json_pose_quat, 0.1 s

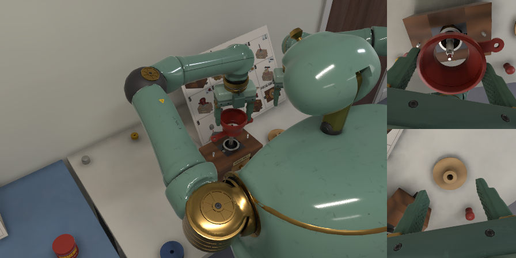R 478 -264 950, 0 0 -100, -44 -90 0, 66. L 450 -36 993, 0 0 -100, -25 -97 0, 84. Base. Camera -238 424 1731, 66 -31 -69, -45 -89 -2
{"right": {"position": [0.478, -0.264, 0.950], "rotation": [0.002, 0.974, -0.227, -0.002], "gripper": 0.066}, "left": {"position": [0.450, -0.036, 0.993], "rotation": [0.000, 0.992, -0.127, 0.001], "gripper": 0.084}, "base": [0.000, 0.000, 0.000]}

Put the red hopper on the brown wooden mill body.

{"right": {"position": [0.478, -0.263, 0.951]}, "left": {"position": [0.452, -0.035, 0.960], "rotation": [-0.001, 0.992, -0.127, 0.005], "gripper": 0.074}}
